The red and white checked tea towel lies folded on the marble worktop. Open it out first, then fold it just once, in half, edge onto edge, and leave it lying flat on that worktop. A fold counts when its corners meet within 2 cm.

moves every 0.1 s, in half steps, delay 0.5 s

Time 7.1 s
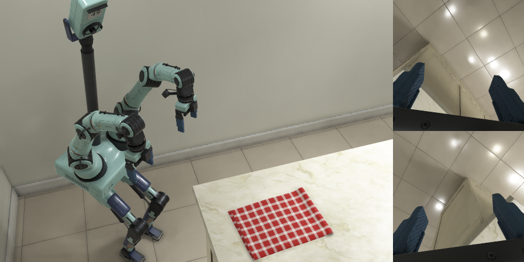C542 R439783511500600500550500586094e386759551 L480787582500600500550500587094e440761635

hold
R500496500 L500496500
R500484500e496486494 L500484500e500486500
R500470500e494470493 L500468500e500468500
R501452498e494454490 L501452498e500452500
R503438499e501450489 L503438499e503446495
R503430499e505448489 L503432499e503444493
R503432499e500442491 L503434499e504440497
R501436498e496436494 L501436498e503436504
R501440498e487430494 L501440498e502430510
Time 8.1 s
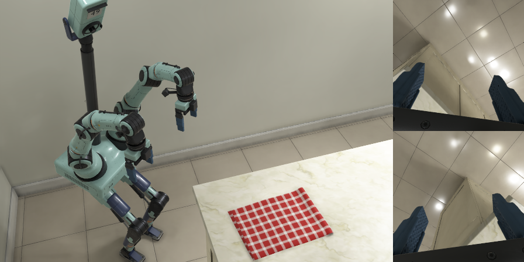C542 R439781511500600500550500587094e386758550 L480785582500600500550500587094e440759635

R503440499e486426493 L503440499e503426512
R503440499e482422491 L503440499e504422515
R503438499498500499500e480420491 L503438499498500499500e505420518
R501442498e477420489 L502442501e506420520
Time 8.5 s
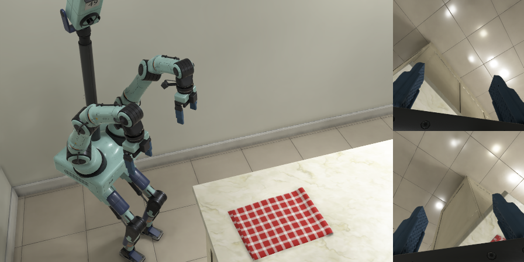C542 R439770511500600500550500587094e387749549 L481774582500600500550500587094e440750634

R500450500e473422487 L500450500e507420523
R497464501e467422485 L497464501500500500500e507420528
R496480503502500501500e473446487 L496480500502500501500e505442522
hold
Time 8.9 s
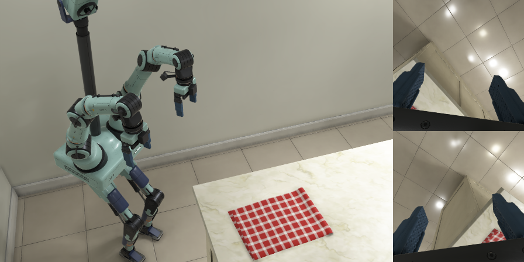C542 R439760510500600500550500587094e385737547 L481764582500600500550500587094e441739635

hold
L496498505
hold
hold
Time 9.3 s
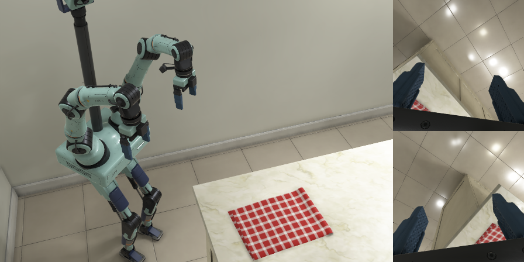C542 R439752510500600499550500586094e381725545 L481755582501600499550500587094e442726639

hold
R541528493496498494493
R575556487493498486486
R608580483490498480500
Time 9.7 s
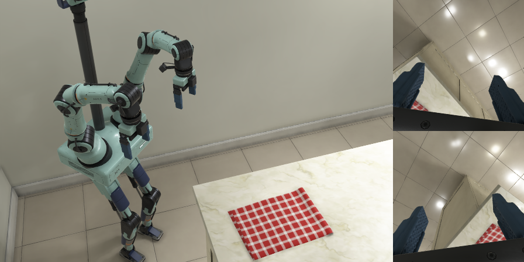C542 R439751511500600500550500586094e378721544 L480755582500600500550500587094e442722641

R619586479489498477493
R623586479489496477500
R620586480489496477493
R620586480487496476500
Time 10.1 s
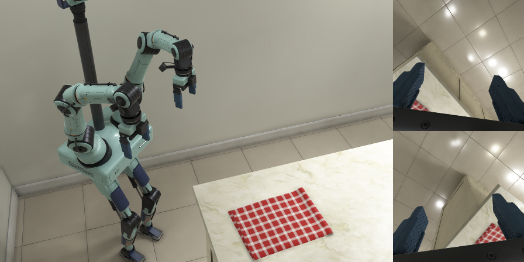C542 R440751510501600500550500587090e379721544 L481755582500600500550500587094e442722641

R620586480487498476493 L500500500
R623586479487498476500
R623586479487498476493
R623586479487496476500
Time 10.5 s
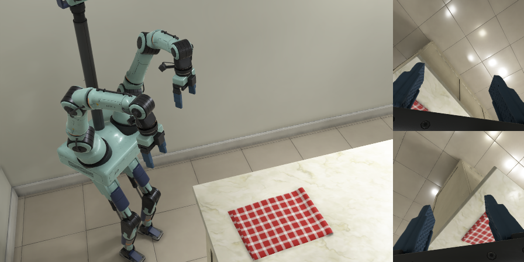C542 R458765507512599494549499587073e386723544 L481755582500600500550500587094e442722641

R621586478488496474493
R620586480488496474500
R621584478488498474493
R621584478487498476500
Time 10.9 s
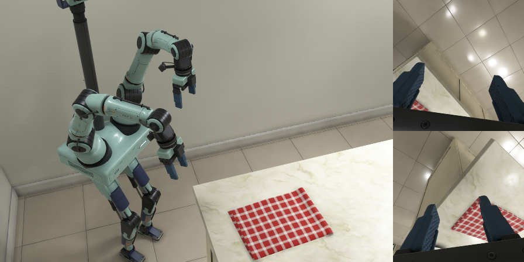C542 R477779504524596488547499588059e396727543 L480755582500600500550500587094e442722641

R623584479489498477493
R622584481489496477500
R620586480487496476493
R620584480487496476500
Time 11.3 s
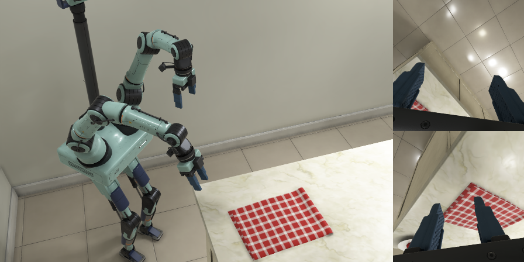C542 R497793500536591482545499589045e408734542 L480755582500600500550500587094e442722641

R615580482487498476500
R584558487491498482500
R546532491
hold
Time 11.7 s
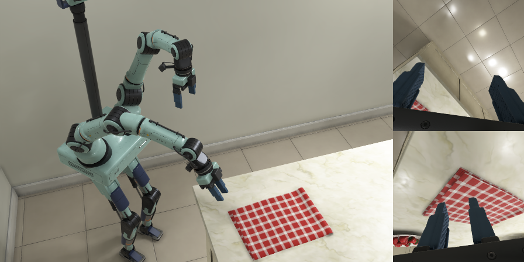C542 R517807497547585477544499590031e421747541 L480755582500600500550500587094e442722641

hold
hold
hold
R502518501
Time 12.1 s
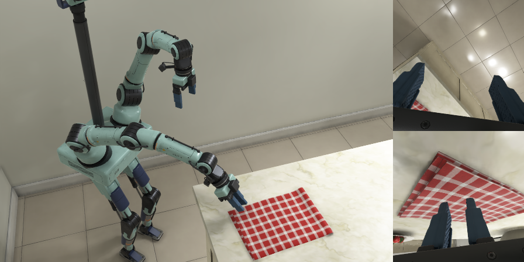C542 R535820494557577473543500590024e433766540 L481755582500600500550500587094e442722641

R500536500
R500542500
R500534500
R500518500
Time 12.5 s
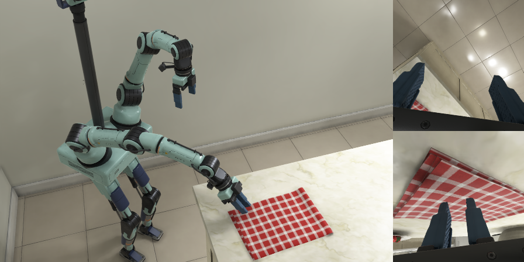C542 R537821494559576472542500591024e434769540 L480755582500600500550500587094e442722641

hold
hold
hold
R500504500
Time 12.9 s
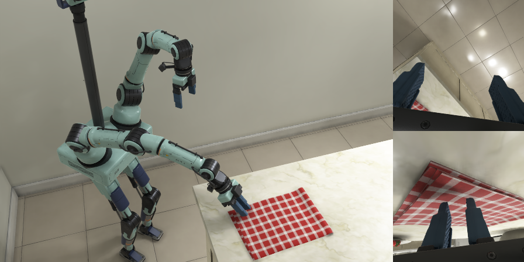C542 R537826494559576472542500591024e434771540 L480755582500600500550500587094e442722641

hold
R500506500
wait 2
R481504517502500505500
R460504532505500509500
R444506549507500512500
R437506554507500514500
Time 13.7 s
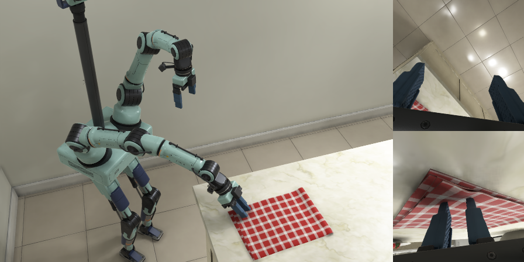C542 R537828494560575472542500591024e434771540 L480755582500600500550500587094e442722641

R436506556507500514500
R437506554506500516500
R437506554506500516500
R436506556506500516500
R436506556507500514500
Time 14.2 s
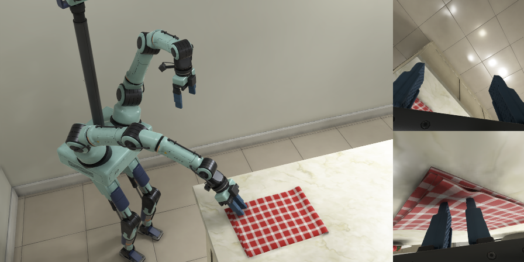C542 R533828497557578473543500591024e432764541 L480755582500600500550500587094e442722641

R436506556508500515500
R435506553508500515500
R438506552506500516500
R455504538
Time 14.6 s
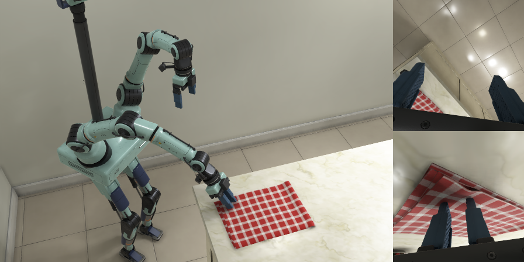C542 R523828506552582476543500590024e427752545 L480755582500600500550500587094e442722641

R474504523503500508500
hold
hold
hold
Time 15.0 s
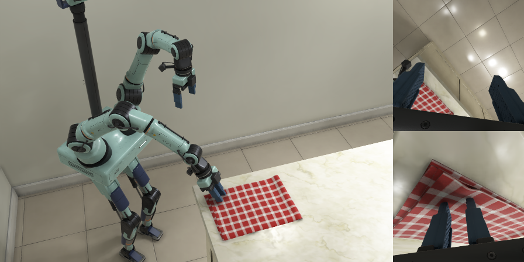C542 R513829515546587479543499590024e422744549 L480755582500600500550500587094e442722641

hold
hold
R498466499 L508522479500502500500
R492432494499496502503 L517546459498504499493
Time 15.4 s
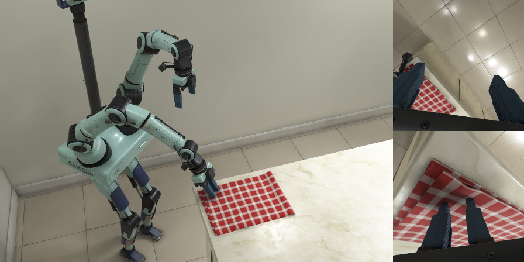C542 R507829520541589481543500590024e420740551 L480755582500600500550500587094e442722641

R467410476499488502503 L527574433496512498500
R438416453501478503500 L532590420494520495492
R410436433500470504500 L535600408490530493500
R394450421501466507503 L537604404487534490492
R388458418501464507500 L537606403485538489500
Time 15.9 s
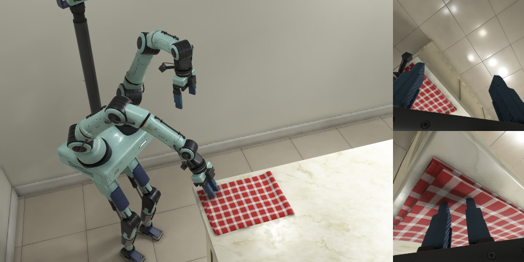C542 R506827520541589481543500590027e420740551 L481756581500600500550500586094e442722640

R384460418501464507500 L537606403485538489492
R384462418501462507500 L537606403485540489500
R383462416499462506504 L537604403485540489492
R385464416501462507500 L537604403485540489500
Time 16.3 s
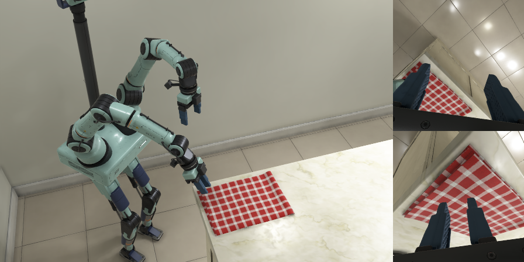C542 R496814512541590486532501595030e409733545 L486770568502600497560501580071e446725634

R385462416501462507500 L537604403485538489493
R385462416501462507500 L537604403485538489500
R383462416499462506504 L537606403487538490492
R383462416500464504500 L537604403485540489500
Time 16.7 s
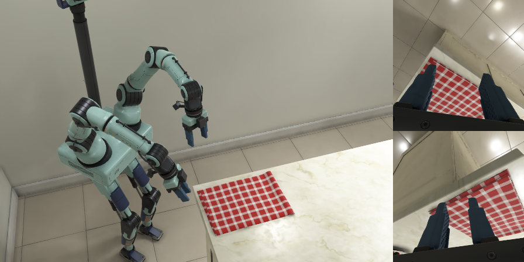C542 R478807499540592495511501599034e393729536 L492788552507599488576503565055e451730625

R389466421500466504500 L535600408486538491500
R420476444500474504500 L527572433490526493500
R456488470 L514540462
R485496490
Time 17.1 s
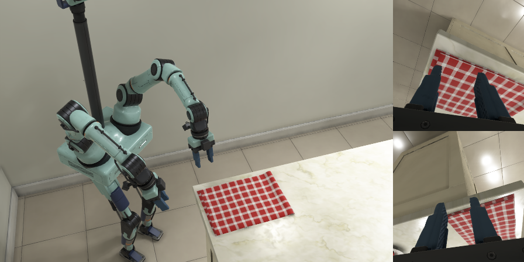C542 R458801485537593503490501600038e383729531 L498805536509597479588502547040e457739615

hold
hold
hold
hold
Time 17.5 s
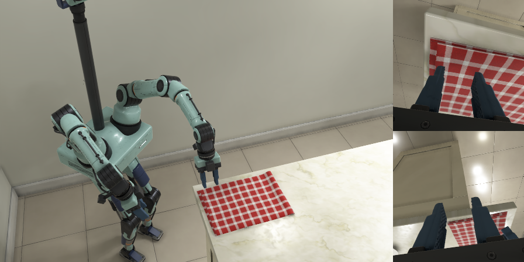C542 R442796473533594509473500596038e378730528 L503820523508596472596501529040e462753605

L497528507504502502500
L494554513510504502500
L495562511
L497544505
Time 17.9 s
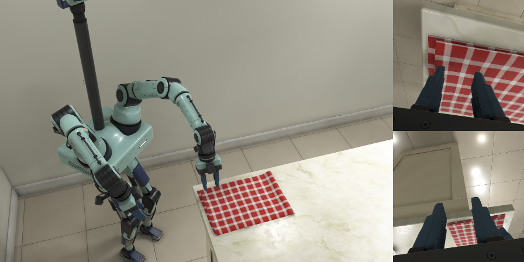C542 R441795473533594510471500596038e378730527 L503821522508595471596500528040e462755604

L499522502
hold
hold
hold
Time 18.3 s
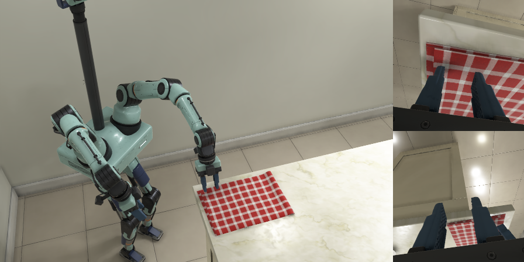C542 R441795473533594510471500596038e378730527 L503826523507596473596500527040e463756604

L500502500
L500500500502500501492
L504498502
L507500503500500500490
L510500502500500500491
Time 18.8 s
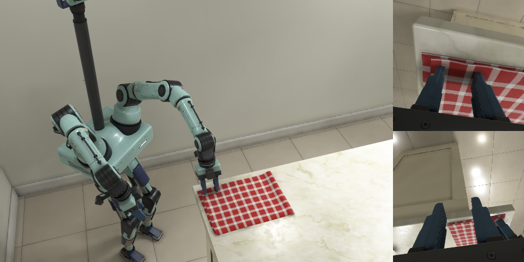C542 R441795473533594510471500596038e378730527 L503829523507596475596500527040e463758603

L512500503500500500490
L512500503500500500492
L510498502500500500491
L508498502
L506496501500500500497
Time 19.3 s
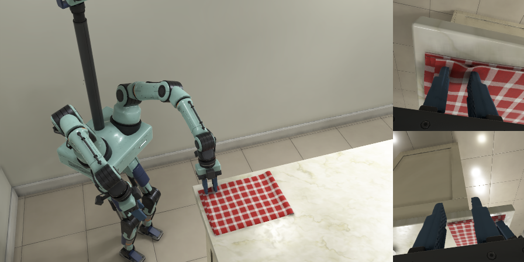C542 R441795473533594510471500596038e378730527 L503829523507597475596500527029e464758602

hold
L502498501500500500504
hold
L500500500500500500492
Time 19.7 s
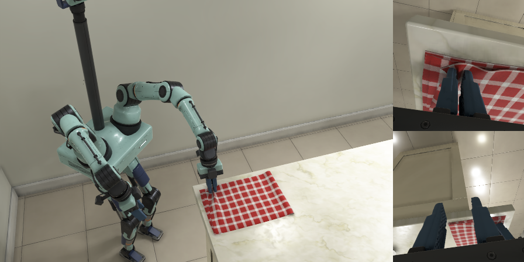C542 R441795473533594510471500596038e378730527 L505829524507597475596500527010e464759603

hold
L500498500
hold
hold
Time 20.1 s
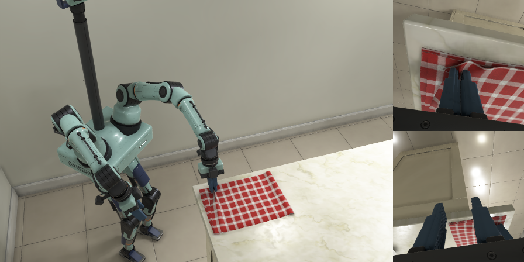C542 R441795473533594510471500596038e378730527 L505828524507597475596500527008e464759602

hold
hold
hold
R538510518499500506500 L503490499495500497500
R575520538496500514500 L506480501492502494500
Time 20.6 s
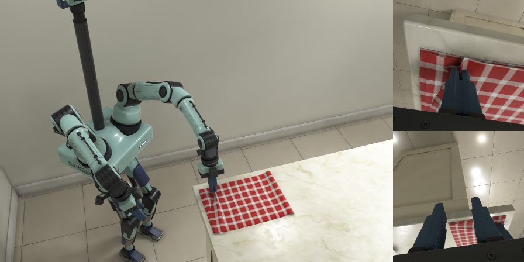C542 R441795473533594510471500596038e378730527 L505828524507597475596500527002e464759602

R608530553496500518500e577518506 L511470501488502492500
R617532558494502522500e589524509 L513470502486502491500
R617532558492502521500e599532511 L511468501486502491500
R616532559492502521500 L511468501487502490500
R616532559493502519500 L513468502487502490500
R617532562493502519500 L514468502487502490500
R615534566495500520500 L518470504485502489500
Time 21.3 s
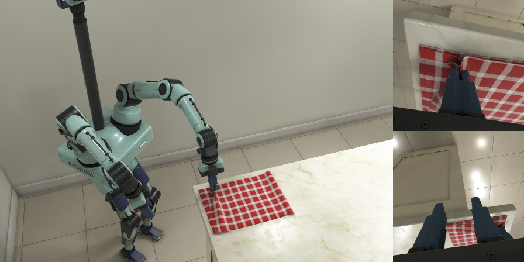C542 R450798477527596509471500596038e384732527 L506826524509595472597499526002e464757605

R609540569495500520500 L524468505484502488500
R590544576496500514500 L542460509478504481500
R568548581496500509500 L559448515473506474500
R547550587 L578442522466510468500
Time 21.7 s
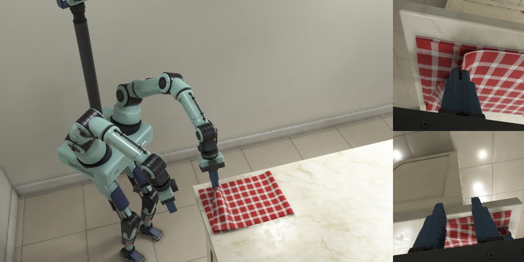C542 R469803487516599505472500596038e400738529 L508820524514592464597495525002e464752609

R535554590499500502500 L587440526465510466500
R528556591 L595442528464510463500
R523552586 L592446526466510464500
R515538561 L567460518474506475500
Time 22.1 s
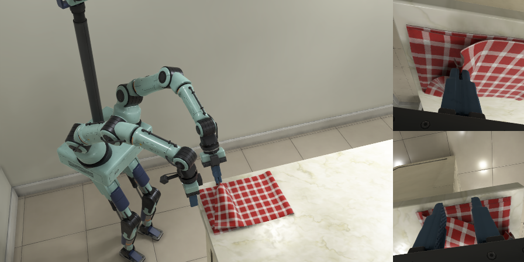C542 R487809498505600502473499596038e419750533 L512815525520588456596491525002e464748614

R508520535 L537478511
L512490503494502495500
hold
L500500500
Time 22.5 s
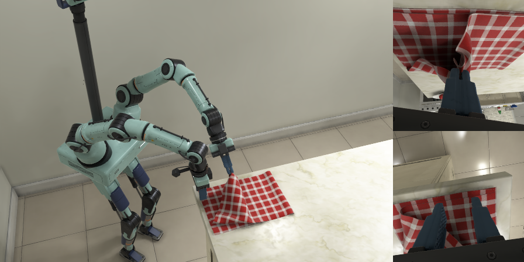C542 R494818512503600501473500596038e424751539 L525806528532573439595478522002e467745625

hold
hold
hold
R511524505
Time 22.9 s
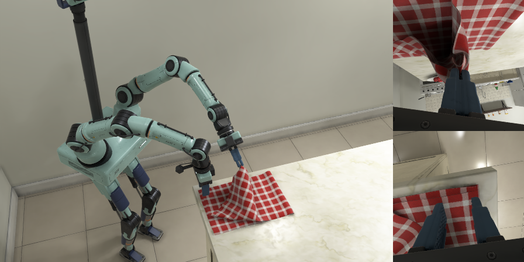C542 R496823520503600501473500596038e424750542 L534801531537562431593470523002e470746631

R520546509
R521552512
R513540506
R505520503
hold
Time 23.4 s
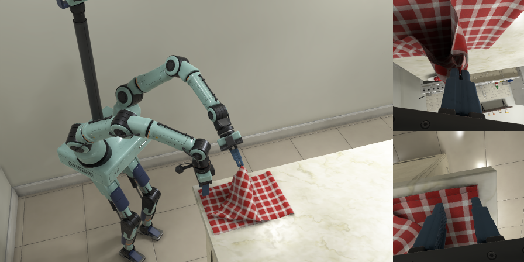C542 R496823520503600501473500596038e424750542 L534801531537562430593470522002e471746631

R500504500
hold
hold
hold
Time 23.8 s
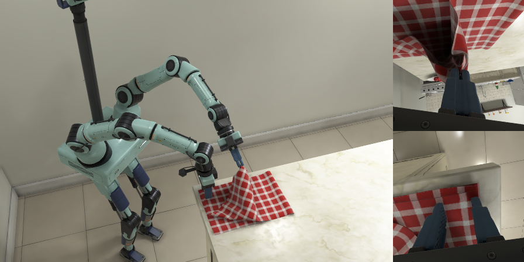C542 R499829521503600501473500596038e427754543 L534801531537562430593470522002e471746631

R500502500
R500500500500500500492
R502500496
R501500494500500500490
R502500490500500500493
R503500488500500500490
R502500490
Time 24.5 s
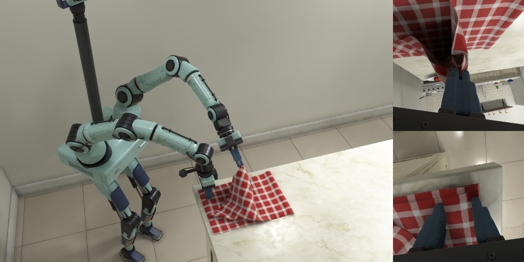C542 R499830521503600501473500596038e428754543 L534801531537562430593470522002e471746631

R502498492500500500492
R503496495
R503496495
hold
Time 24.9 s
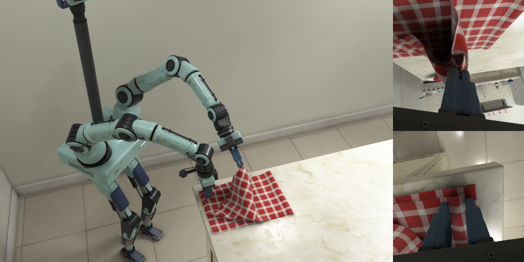C542 R499830520503600501473500596024e428755542 L534801531537562430593470522002e471746631

hold
hold
R500500500500500500493
hold
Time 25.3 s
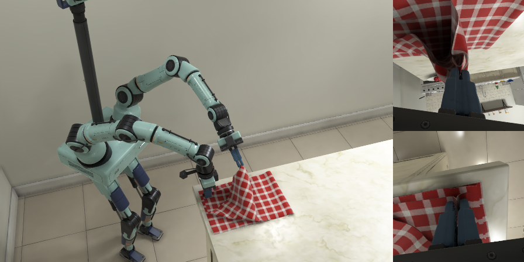C542 R500830519503600501473500596008e428756542 L534801531537562430593470522002e471746631

R500498500
hold
hold
hold
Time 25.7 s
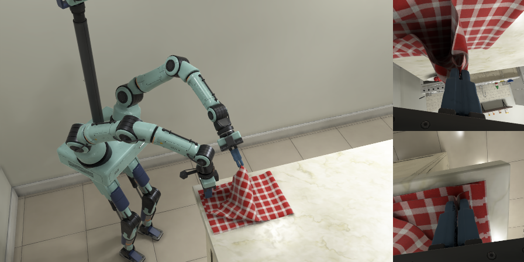C542 R500829519503600501473500596008e428756542 L534801531537562430593470522002e471746631

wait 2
R492478479493488486500 L499484502503500493500
R486454460487474472500 L497470505507502486500
R477434445481464460500 L497456507509504482500
R474428443479460457500 L495452511509504480500
R475426441479458457500 L496452509509504480500
R477424442477458456500 L498450510509502480500
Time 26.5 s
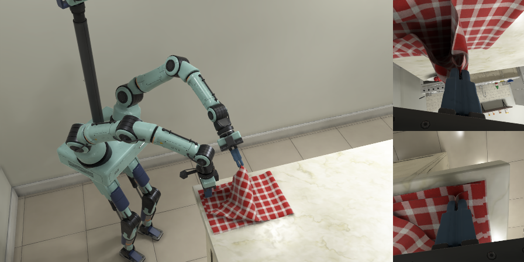C542 R500829519503600501473500596003e428756542 L534801531537562430593470522002e471746631

R476420444477458456500 L497448512510502478500
R475416446476458458500 L495446515510502478500
R474404448472458462500 L492438521511502477500
R471394453464458468500 L492430527513500477500
